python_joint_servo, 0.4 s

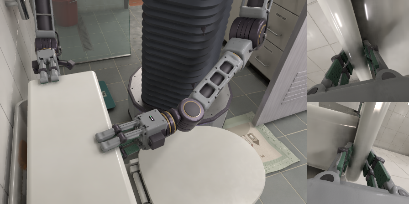R joints 71 48 -122 78 -109 -49 -81, 676 -201 259, 69 72 2, -2 -2 100, 36. L joints 25 5 -17 59 121 -25 -21, 796 76 259, 82 -57 1, 1 -1 -100, 36. Torso joints 180. Camera 1082 313 737, -68 -30 -68, -43 90 4
right.servo_j([1.245, 0.839, -2.127, 1.360, -1.902, -0.863, -1.412])
right.gripper.move(0.036)
left.servo_j([0.443, 0.090, -0.290, 1.025, 2.118, -0.432, -0.370])
left.gripper.move(0.036)
torso.move(0.180)

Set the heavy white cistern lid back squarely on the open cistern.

right.servo_j([1.249, 0.846, -2.124, 1.369, -1.904, -0.857, -1.411])
right.gripper.move(0.000)
left.servo_j([0.444, 0.095, -0.298, 1.035, 2.112, -0.425, -0.355])
left.gripper.move(0.000)
